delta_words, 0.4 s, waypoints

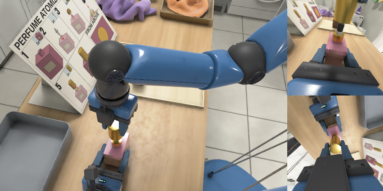R -44 535 303, 0 100 0, -93 0 38, 37. L -48 660 286, 24 24 94, 97 0 -24, 56. Base. Camera 703, 4 80 60, 100 -5 0

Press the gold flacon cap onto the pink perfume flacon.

R down 12 near 1 close 10 L right 0 tipaway 0 close 6 B500500500
